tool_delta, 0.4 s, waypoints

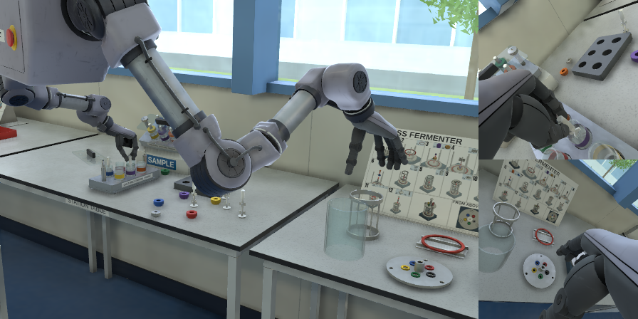R 299 322 1116, 0 100 0, 84 0 54, 96, tips 15 -12 123, 26 105 124, 5 106 125, -16 106 122, -40 102 103. L -390 518 1835, 14 99 5, -85 14 -50, 1, tips 15 -36 124, 21 -57 126, 5 -48 123, -12 -43 56, -28 -40 51. Base. Camera 1425, 1 27 96, 100 -3 0

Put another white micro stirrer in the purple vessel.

R500500500t500500500i500500500m500500500r500500500l500500500 L500500504500500500499t500499500i500501500m500499500r500500500l500500500 B500500500
